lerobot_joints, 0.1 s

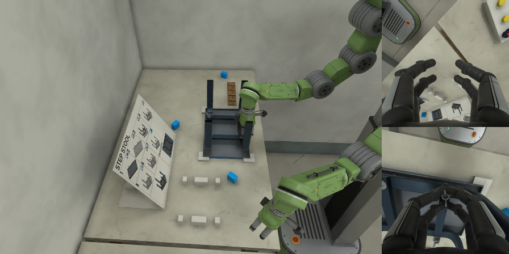R joints -16 -5 43 62 137 123 51, 494 -85 919, 0 -1 -100, -20 98 -1, 0, tips 18 -6 146, 18 6 145, -18 8 146, -18 -5 145. L joints 33 -9 57 62 61 -136 -111, 469 403 1003, 13 -11 -99, 67 74 0, 37, tips 18 26 146, 18 -27 146, -18 -26 146, -18 27 146. Torso joints 848. Base. Camera 645 819 1874, 8 -70 -71, -100 -7 -4
{"right_j1.pos": -15.5, "right_j2.pos": -4.9, "right_j3.pos": 43.0, "right_j4.pos": 61.6, "right_j5.pos": 136.8, "right_j6.pos": 123.3, "right_j7.pos": 51.3, "right_grip.pos": 0, "right_thumb_x.pos": 18.0, "right_thumb_y.pos": -6.4, "right_thumb_z.pos": 145.7, "right_index_x.pos": 18.4, "right_index_y.pos": 5.9, "right_index_z.pos": 145.4, "right_middle_x.pos": -18.4, "right_middle_y.pos": 7.6, "right_middle_z.pos": 146.0, "right_ring_x.pos": -18.4, "right_ring_y.pos": -4.6, "right_ring_z.pos": 145.5, "left_j1.pos": 33.4, "left_j2.pos": -8.6, "left_j3.pos": 56.7, "left_j4.pos": 61.9, "left_j5.pos": 61.3, "left_j6.pos": -136.3, "left_j7.pos": -110.9, "left_grip.pos": 29, "left_thumb_x.pos": 18.4, "left_thumb_y.pos": 26.5, "left_thumb_z.pos": 146.2, "left_index_x.pos": 18.4, "left_index_y.pos": -26.6, "left_index_z.pos": 146.0, "left_middle_x.pos": -18.4, "left_middle_y.pos": -26.3, "left_middle_z.pos": 146.1, "left_ring_x.pos": -18.4, "left_ring_y.pos": 26.7, "left_ring_z.pos": 146.4, "t1.pos": 847.5, "forward.pos": 0.0, "left.pos": 0.0, "turn_left.pos": 0.0}

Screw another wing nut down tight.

{"right_j1.pos": -15.6, "right_j2.pos": -4.9, "right_j3.pos": 42.3, "right_j4.pos": 62.9, "right_j5.pos": 136.1, "right_j6.pos": 124.5, "right_j7.pos": 59.7, "right_grip.pos": 0, "right_thumb_x.pos": 18.1, "right_thumb_y.pos": 19.0, "right_thumb_z.pos": 129.2, "right_index_x.pos": 18.4, "right_index_y.pos": -28.0, "right_index_z.pos": 122.4, "right_middle_x.pos": -18.4, "right_middle_y.pos": -28.8, "right_middle_z.pos": 120.1, "right_ring_x.pos": -18.4, "right_ring_y.pos": 29.8, "right_ring_z.pos": 121.1, "left_j1.pos": 33.5, "left_j2.pos": -8.8, "left_j3.pos": 56.8, "left_j4.pos": 62.0, "left_j5.pos": 61.4, "left_j6.pos": -136.4, "left_j7.pos": -111.0, "left_grip.pos": 29, "left_thumb_x.pos": 18.4, "left_thumb_y.pos": 25.7, "left_thumb_z.pos": 146.2, "left_index_x.pos": 18.4, "left_index_y.pos": -26.7, "left_index_z.pos": 145.9, "left_middle_x.pos": -18.4, "left_middle_y.pos": -26.4, "left_middle_z.pos": 146.0, "left_ring_x.pos": -18.4, "left_ring_y.pos": 26.8, "left_ring_z.pos": 146.3, "t1.pos": 847.6, "forward.pos": -0.1, "left.pos": 0.0, "turn_left.pos": 0.0}
